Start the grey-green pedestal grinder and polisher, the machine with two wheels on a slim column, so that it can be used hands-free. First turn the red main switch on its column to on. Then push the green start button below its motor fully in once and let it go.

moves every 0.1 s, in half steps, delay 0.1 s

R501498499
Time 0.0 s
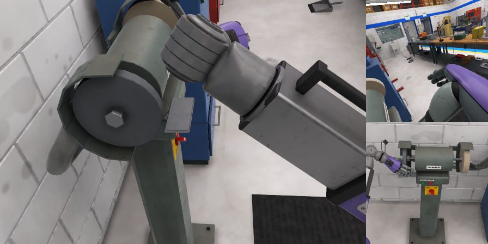C539 R504571392466560573589496545093t515490622i521603619m504605623r487605619l472601598e517558334

R506512505501496499500t500504500i500497501m500496500r500496500l500498501
R511532518505490494500t500507500i500494502m500493500r500493500l500495503
R516560536511484491500t500510500i500491503m500490500r500490500l500493504
R518580551513478488500t500510500i500490503m500489500r500490500l500493503
R518594561515474486500t500511500i500490502m500489500r500490500l501493503
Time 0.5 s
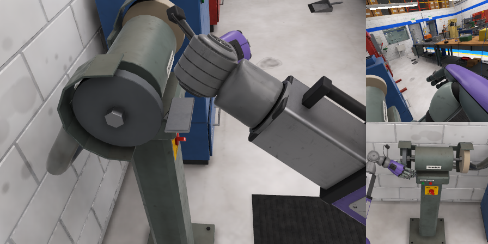C539 R506579397464558573586490551082t515499622i521596621m504596623r488596620l472595602e521565336

R518600564515474484500t500505500i500499500m500500499r500495500
R512600562516474485500t500510500i500495501m500498500r500495500l500496502
R509600562516474485500t500498500m500498500r500500499l500501500
R503602559516472485500t500500499i500495501m500494501r500497500l500499500
R501604559516472485500t500501500m500495500l500497501
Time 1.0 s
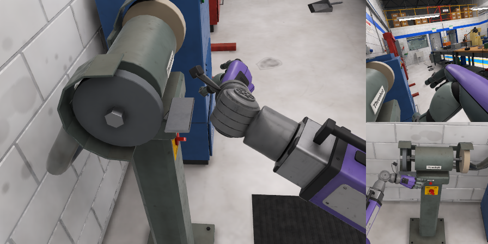C539 R508603414455554571570472566065t515508622i521587623m504589623r488588619l472590604e533592345

R495606554519470485500t500503500m500497500l500497501
R489608549519470485500i500501500r500499500l500499500
R481608542519468485500t501514499i499494501m500495500l500499500
R475608537519466485500t500499500i500502500m500499500l500501500
R469610529517464483500t500499500i500502500
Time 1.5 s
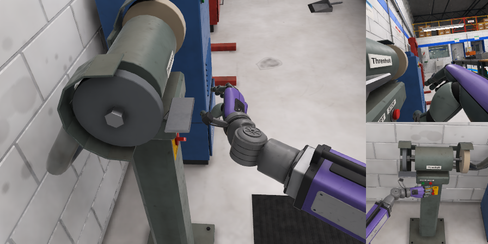C539 R504629426444550567547453575052t516516622i521583624m504583623r488586620l472587605e541619355

R462612522519464482500t499494500i500502499m500502500l500499501
R458606514516466482500l500499500
R459598509513468482500m500501500
R465584506510472485500t500499500
R471566506508478488500
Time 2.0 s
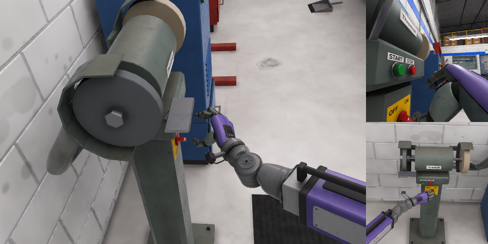C539 R493657431433550555515436576060t515510622i521585623m504585623r488586620l472587605e543647366

R479548503508484491500
R485532502505490494500
R493518502503494497500
R497504500501496499500
hold
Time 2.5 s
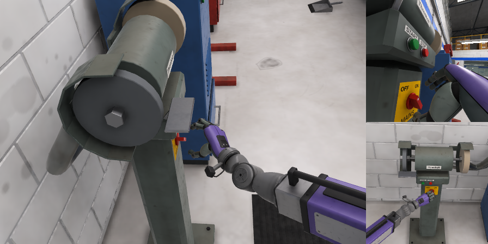C539 R490665432431551552506433574060t515510622i521585623m504585623r488586620l472587605e543654369

hold
R501498499
hold
hold
R503496497
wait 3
R493508510497500500500t500502500i500494500m500498500r500498500l500498501
R486518522494502500500t500505500i500491500m500494500r500495500l500495501
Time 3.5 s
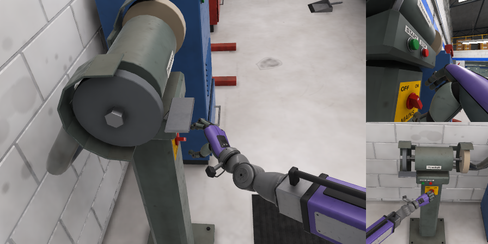C539 R490665431431551551505433574060t515510622i521585623m504585623r488586620l472587605e543653369

R480526531493502502500t500508500i500489500m500491500r500492500l500492502
R480524531493502502500t500510500i500489500m500490500r500490500l501491502
R483520525t500508500i500489500m500489500r500489500l501492501
R487514518t500506500i500490500m500489500r500489500l500491501
R493510510t500505500i500491500m500489500r500489500l500491500
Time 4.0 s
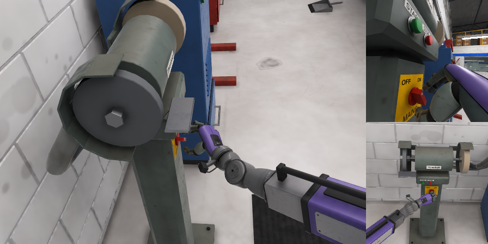C539 R485670438431553550507437577036t515520622i521569623m504573623r488574620l473576607e538657376

R496506507t500506500i500495500m500489500r500489500l500490500
Rt500508500i500496500m500494500r500494500l500490500
R499500501t500510500i500497500m500499500r500495500l500495500
R500500500497500500500t500505500i501500500m500498499r500497500l500496500
R500500500493500502500t501506497i500496499m500495498r500494500l500495500
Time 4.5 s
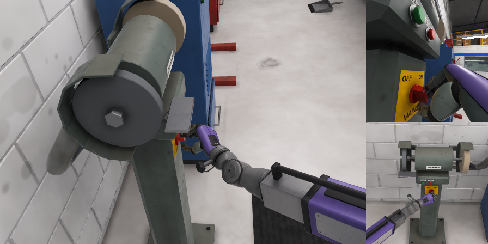C539 R484672440431553550507437577015t515531622i521560622m504561624r488560620l472562608e536658378

R500498497488498505500t502515493i499490497m500492497
R500498497481498510500t503523488i499485495m501489496
R501500499474500514500t503524487i499482494m501488495
R501500499468502517500t504524487
R501498499467502519500t503525487i499479492m500486495r500499500l500498500
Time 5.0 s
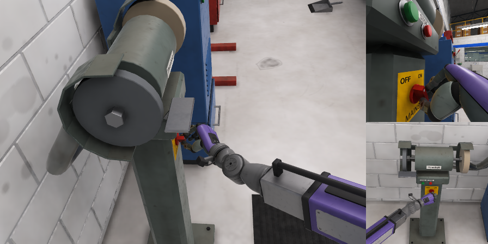C539 R484673440428555543510447584006t516538619i521559622m504559623r488554620l472557608e537656379

R501498499470502519500t502522490i500482494r500497500l500496499
R501498499473502516500t502518492i499485495m501488496
R501500499474502514500t501514494i498488496m502491496
R500500497471504514500t501509497i498492497m501492497
R500500497470506516500t500505498i499494498m500493497
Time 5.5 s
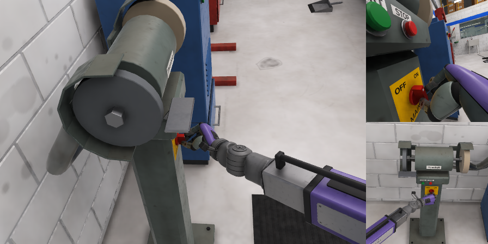C539 R484673440420553529518475595006t516537620i522558622m504558624r488552620l472553607e538650381

R500500497467506516500t500503500i499495499m500494498
R500500497466506518500t500502500i499496499
R498498496463508518500m501495498
R500498494461510516500t501504499
R501498496461512516500
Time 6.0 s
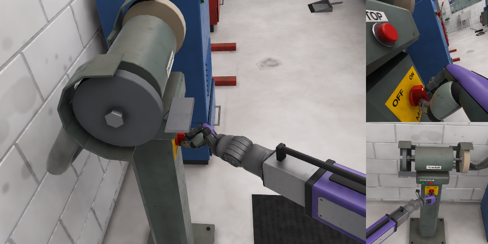C539 R483673440415549520524503597008t515535621i521558622m504558624r488551620l472553607e538646383

R501498496463512515500t501505498
R501498496461514514500i500494499
R501498496460514512500t501506498m500494498
R501496496461514511500
R504496496461514511500
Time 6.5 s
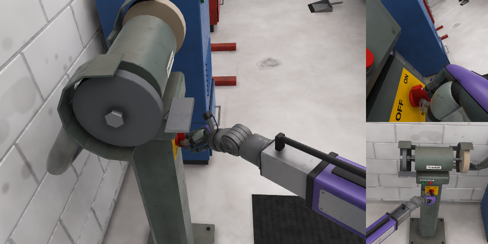C539 R483673439411543513533540586007t515536620i521558622m504559624r488551620l472553607e536639388

R504496496461514511500t502505498
R501496496461514508500t502504499i499495499
R503496497468508506500
R503496497476504503500
R503496497486500501500
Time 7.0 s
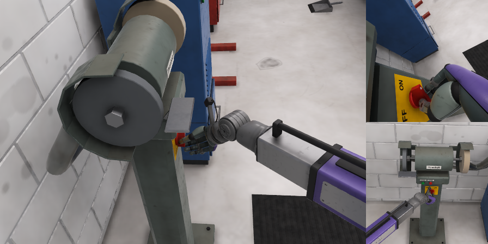C539 R483672438409541509536566566008t515536621i521558622m504558624r488551620l472553607e536634393

hold
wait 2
R503498497t501502499i500498499m500496498
R505496497t500499500i500499500m500499500
R508496497i500501500m500501500r500501500l500501500
R512494495
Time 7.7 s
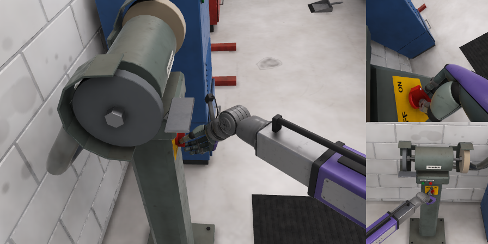C539 R483672438409541507536569563009t515535621i521559622m504560625r488551620l472553607e536633395

R528490493t500499500i500501500m500501499r500502500l500502500
R545484486t500498500i500501500r500502500
R562466470497502503500t500495500i500504500m500504499r500505500l499506501
R572448452496502504500t500491501i500508501m500509500r500511500l498511501
R560428439495502506500t500489501i500510500m500511499r500515500l499514501
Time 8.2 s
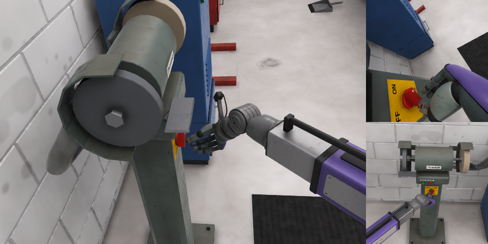C539 R491669436409541508536569563014t515533621i521562623m504562624r488555620l472556607e543631391

R543416434493500507500i500508500r500515500l499513501
R522404436493500507500r500509500l501509500
R507400444493500507500t500499500l502505500
R494410462495500506500
R490428481495500506500l501501500
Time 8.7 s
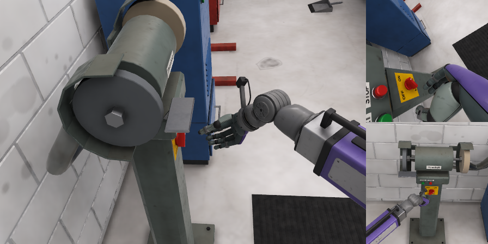C539 R501646420407536507533575558036t515522622i521573623m504573623r488572620l472574608e554611377

R493456493
hold
Rm500499500
hold
hold
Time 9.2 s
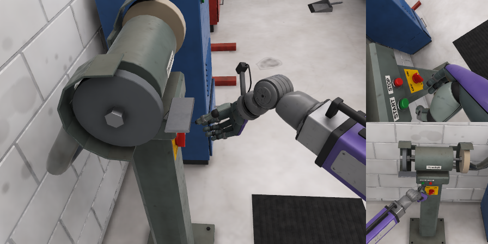C539 R499639419406534506531577556035t515522622i521573623m504572623r488573620l472574608e553607377

Rt505502501i500504500m500501500
Rt529517498i501521499m500512502r500506500l500501500
Rt548536487i504546488m500540499r499520500l498508499
Rt546553470i505556474m501556489r497547491l492526491
Rt519560459i504540476m501560474r496556478l489538480
Rt491550463r497540479l492532479
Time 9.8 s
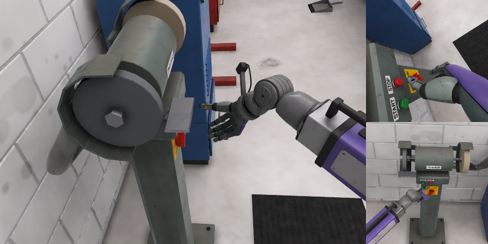C539 R499639419406534506531576556040t573576594i525631602m504631614r485618612l465600599e554607377

Rt485528480i501507493l496518484
Rt491508495i499500500m500503496
Rt498493506i494480516m499482514r500494505l499501499
Rt494479512i491449527m499437523r501461519l501487511
Rt484466511i493425519m501408503r505417507l509446518
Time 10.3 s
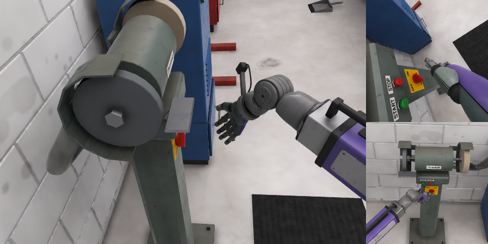C539 R499639419406534506531576556018t557598580i522625607m504636610r483631603l461617585e554607377

Rt472458501i497439507m502416476r507411477l516424498
Rt473464494i501467498r506440465l516434475
Ri501490498l516468469
Rt490488497i500498500l507492483
Rt497498498i500498500m501496492r501497493l502498493
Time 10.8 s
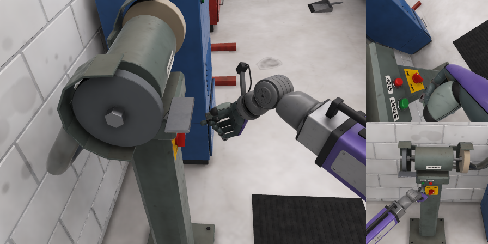C539 R499639419406534506531576556000t525548582i517555621m505540594r491533584l480533575e554607377

R490498499t497498498i500495499r501498494
R469498502
R453498504i500497499
R451496504
R458496502i500499500
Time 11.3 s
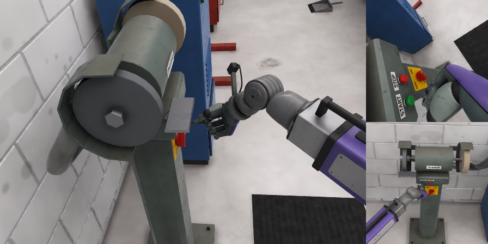C539 R493639419406534506531576556000t521545580i518550619m506537587r492531578l481532571e549607378

R469498502
R477498501
R486498501
R490498499
hold
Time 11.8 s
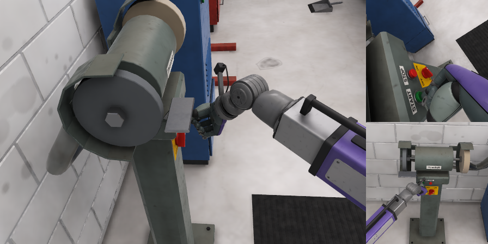C539 R486639420406534506531576556000t521545580i518550619m506537587r492531578l481532571e542607380

hold
R494498500
R501498499
R521498497
R548498494
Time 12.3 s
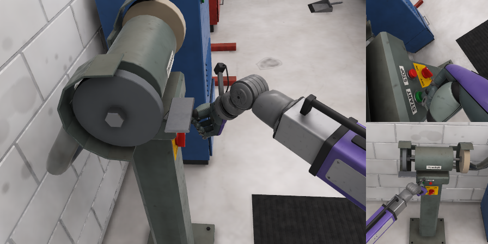C539 R487639420406534506531576556000t521545580i518550619m506537587r492531578l481532571e542607380

R577496491
R592496493
R600498499
R601498507
R598498513
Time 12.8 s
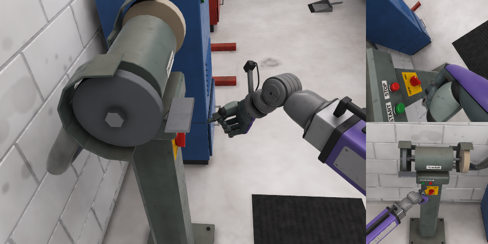C539 R506639420406534506531577556000t521545580i518550619m506537587r492531578l481532571e558607378

R593498519
R583498521
R563498519
R536498511
hold
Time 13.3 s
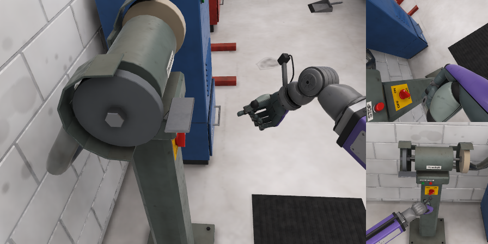C539 R526639425406534506531577556000t521545580i518550619m506537587r492531578l481532571e575608380

hold
hold
hold
R501498499
hold
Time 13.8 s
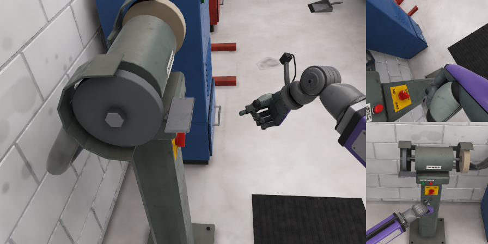C539 R526639425406534506531576556000t521545580i518550619m506537587r492531578l481532571e576608381

hold
hold
hold
hold
hold
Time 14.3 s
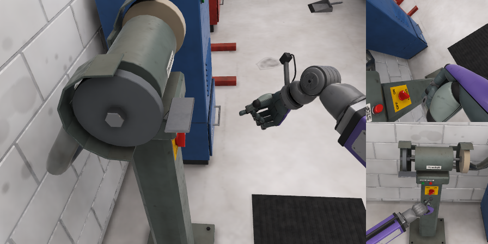C539 R526639425406534506531576556000t521545580i518550619m506537587r492531578l481532571e576608381

hold
hold
hold
hold
hold
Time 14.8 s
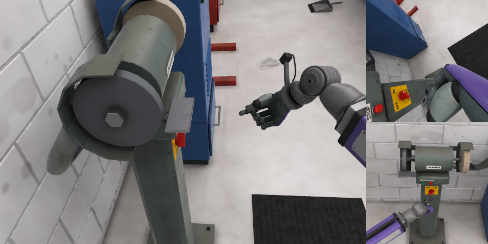C539 R526639425406534506531576556000t521545580i518550619m506537587r492531578l481532571e576608381

hold
hold
hold
hold
hold
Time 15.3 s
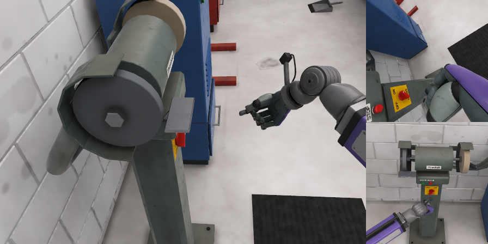C539 R526639425406534506531576556000t521545580i518550619m506537587r492531578l481532571e576608381

hold
hold
hold
hold
hold
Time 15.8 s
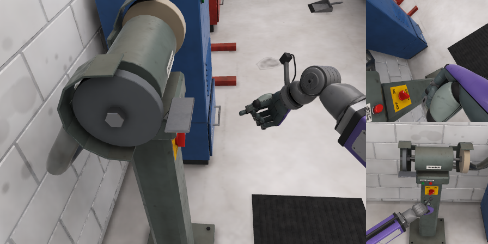C539 R526639425406534506531576556000t521545580i518550619m506537587r492531578l481532571e576608381

done
